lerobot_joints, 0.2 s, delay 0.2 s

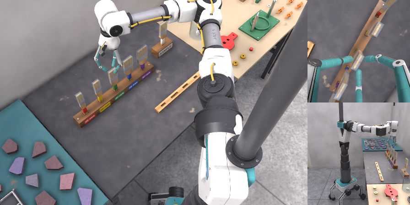R joints 72 91 -66 119 94 -89 68, 434 -496 208, 6 6 -100, 76 -65 0, 31, tips 0 -22 199, 19 11 199, -19 11 199. Torso joints 368. Base. Camera 185 286 1188, 4 -53 -84, -100 -8 0
{"j1.pos": 71.7, "j2.pos": 90.9, "j3.pos": -66.0, "j4.pos": 118.8, "j5.pos": 93.5, "j6.pos": -88.7, "j7.pos": 68.4, "grip.pos": 18, "thumb_x.pos": 0.0, "thumb_y.pos": -22.4, "thumb_z.pos": 199.1, "index_x.pos": 18.8, "index_y.pos": 11.1, "index_z.pos": 199.4, "middle_x.pos": -19.0, "middle_y.pos": 11.1, "middle_z.pos": 199.4, "t1.pos": 368.0, "forward.pos": 0.0, "left.pos": 0.0, "turn_left.pos": 0.0}

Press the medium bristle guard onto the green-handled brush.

{"j1.pos": 82.6, "j2.pos": 96.4, "j3.pos": -63.4, "j4.pos": 132.5, "j5.pos": 103.4, "j6.pos": -97.4, "j7.pos": 78.1, "grip.pos": 18, "thumb_x.pos": 0.0, "thumb_y.pos": -23.0, "thumb_z.pos": 199.1, "index_x.pos": 18.8, "index_y.pos": 11.0, "index_z.pos": 199.3, "middle_x.pos": -18.8, "middle_y.pos": 11.1, "middle_z.pos": 199.3, "t1.pos": 367.6, "forward.pos": 0.1, "left.pos": 0.0, "turn_left.pos": 0.0}
